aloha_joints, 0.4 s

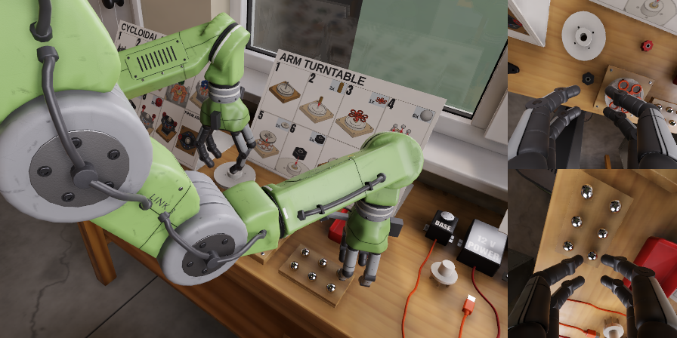R joints 19 0 20 75 141 117 92, 458 -325 824, 0 0 -100, 87 50 -1, 25, tips 18 -20 147, 18 20 146, -18 20 147, -18 -20 147. L joints -29 -10 48 66 133 131 -87, 441 -5 914, 0 -1 -100, 36 -93 1, 35, tips 19 26 147, 18 -26 147, -18 -26 147, -18 25 147. Torso joints 814. Base. Camera -8 -455 1389, 61 50 -62, 66 -75 4
[-0.508, -0.166, 0.836, 1.156, 2.317, 2.286, -1.527, 0.28, 0.019, 0.026, 0.147, 0.018, -0.026, 0.147, -0.018, -0.026, 0.147, -0.018, 0.025, 0.147, 0.323, 0.000, 0.342, 1.316, 2.454, 2.041, 1.611, 0.20, 0.018, -0.020, 0.147, 0.018, 0.020, 0.146, -0.018, 0.020, 0.147, -0.018, -0.020, 0.147, 0.814, 0.000, 0.000, 0.000]

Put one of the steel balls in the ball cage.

[-0.354, -0.291, 0.955, 1.173, 2.278, 2.326, -1.888, 0.28, 0.019, 0.026, 0.147, 0.018, -0.026, 0.147, -0.018, -0.026, 0.147, -0.018, 0.026, 0.147, 0.322, 0.014, 0.315, 1.296, 2.482, 1.989, 1.640, 0.19, 0.018, -0.020, 0.147, 0.018, 0.020, 0.147, -0.018, 0.020, 0.147, -0.018, -0.020, 0.146, 0.814, 0.000, 0.000, 0.000]
